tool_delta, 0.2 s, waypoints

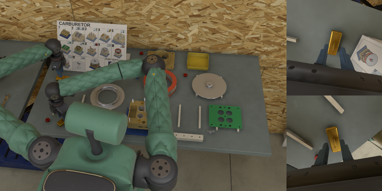R -467 1465 1115, 0 100 0, 74 0 -68, 30. L -522 1455 1432, 0 100 0, 8 0 100, 30. Base. Camera 1512, -2 76 65, 100 2 0

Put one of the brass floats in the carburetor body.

R500501505500500501500 L500500500 B500500500
